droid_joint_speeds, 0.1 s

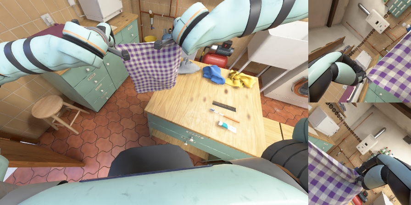R joints 120 62 -99 128 75 -98 139, 504 -129 1213, 49 -7 -87, 86 -13 50, 0, tips 9 41 101, 18 44 104, 2 47 106. L joints 82 55 -57 130 66 -118 123, 502 108 1210, 57 1 -82, -82 -2 -57, 0, tips 15 -42 102, 16 -46 106, 4 -37 101. Torso joints 308. Base. Head -6 54. Camera 96 -6 1423, 53 -6 -85, -10 -100 1

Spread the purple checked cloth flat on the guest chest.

[0.00, 0.00, 0.00, 0.01, 0.00, 0.00, 0.00, 1.00, 0.000, 0.000, 0.000, 0.000, 0.000, 0.000, 0.000, 0.000, 0.000, 0.00, 0.00, 0.00, 0.00, 0.01, -0.01, 0.01, 1.00, 0.000, 0.000, 0.000, 0.000, 0.000, 0.000, 0.000, 0.000, 0.000, 0.000, 0.018, 0.000, -0.34, 0.00, 0.00]
